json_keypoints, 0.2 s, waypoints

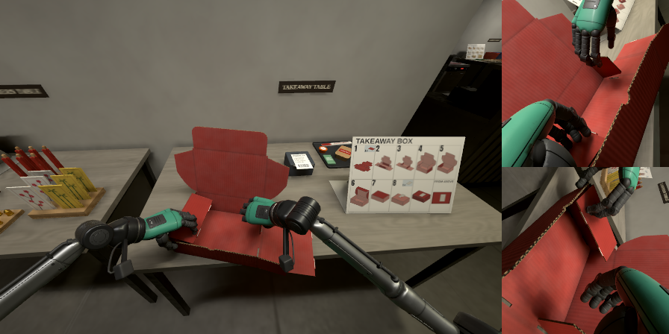R 447 -67 876, 46 -16 -87, 33 94 1, 52, tips 15 13 124, 21 80 125, 4 81 125, -13 81 122, -28 83 109. L 414 166 864, 14 -19 -97, -56 79 -24, 50, tips 15 -13 124, 21 -78 125, 4 -79 125, -13 -77 122, -28 -75 110. Base. Head -5 35. Camera 118 -8 1368, 77 -7 -63, -9 -100 1
{"right": {"points": [391.6, -48.3, 981.0, 435.3, -101.3, 876.2, 459.2, -33.1, 876.6], "thumb": [15.2, 13.2, 124.4], "index": [20.7, 80.4, 125.2], "middle": [4.2, 80.7, 124.9], "ring": [-12.6, 80.9, 121.9], "little": [-27.7, 83.4, 109.3]}, "left": {"points": [397.7, 188.4, 980.9, 394.6, 193.4, 856.0, 434.2, 137.8, 872.5], "thumb": [15.3, -13.0, 124.4], "index": [20.8, -77.6, 125.4], "middle": [4.2, -78.9, 124.8], "ring": [-12.6, -77.1, 122.2], "little": [-27.5, -75.3, 109.6]}, "base": [0.0, 0.0, 0.000], "head": [-0.086, 0.612]}

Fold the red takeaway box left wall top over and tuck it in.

{"right": {"points": [393.9, -40.5, 1005.6, 412.8, -99.3, 895.1, 457.2, -31.7, 896.3], "thumb": [15.1, 9.4, 124.4], "index": [20.7, 84.4, 125.2], "middle": [3.8, 84.8, 124.9], "ring": [-12.7, 84.9, 121.8], "little": [-27.8, 86.9, 109.3]}, "left": {"points": [397.8, 188.5, 980.2, 393.9, 193.6, 855.5, 433.3, 139.2, 871.1], "thumb": [15.6, -14.9, 124.2], "index": [20.9, -78.9, 125.3], "middle": [4.1, -78.7, 124.8], "ring": [-12.5, -73.2, 121.8], "little": [-27.5, -75.2, 109.6]}, "base": [0.0, -0.4, 0.000], "head": [-0.083, 0.612]}
